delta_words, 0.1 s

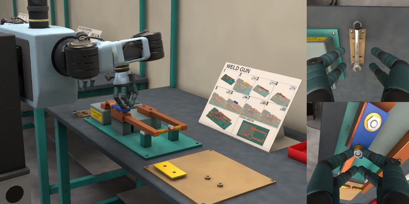R -102 481 1655, 14 99 -10, 55 0 84, 13, tips 19 -14 130, 19 15 130, -19 7 127, -19 -7 128. L -318 481 1946, 1 100 4, -54 -3 84, 49, tips 19 33 131, 19 -32 131, -19 -32 131, -19 33 131. Base. Camera 611, 0 27 96, 100 -1 0

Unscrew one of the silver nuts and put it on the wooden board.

R right 3 away 9 ccw 32 close 13t500506498i500488495m500498499r500503499 L right 0 open 1t500500500i500500500m500500500r500500500
